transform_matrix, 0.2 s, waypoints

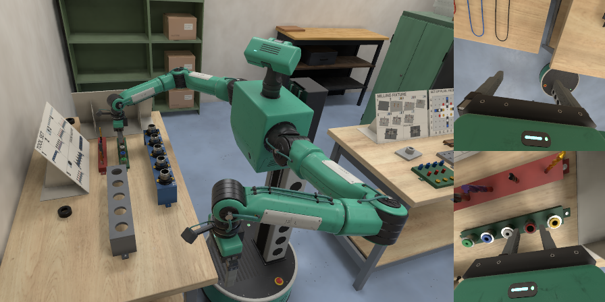R 627 -486 65, 0 0 -100, -9 -100 0, 43. L 437 548 306, 0 0 -100, 0 -100 0, 110. Base. Camera 640 979 960, -33 -76 -56, -94 34 9
right matrix: 0.996 -0.094 -0.002 0.627 -0.094 -0.996 0.003 -0.486 -0.003 -0.002 -1.000 0.065; gripper: 0.043
left matrix: 1.000 0.001 -0.002 0.437 0.001 -1.000 -0.001 0.548 -0.002 0.001 -1.000 0.306; gripper: 0.110
base: 0.000 0.000 0.000

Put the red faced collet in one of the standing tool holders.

right matrix: 0.996 -0.094 0.000 0.626 -0.094 -0.995 0.008 -0.487 -0.001 -0.008 -1.000 0.047
left matrix: 1.000 0.001 -0.001 0.437 0.001 -1.000 0.000 0.547 -0.001 0.000 -1.000 0.306
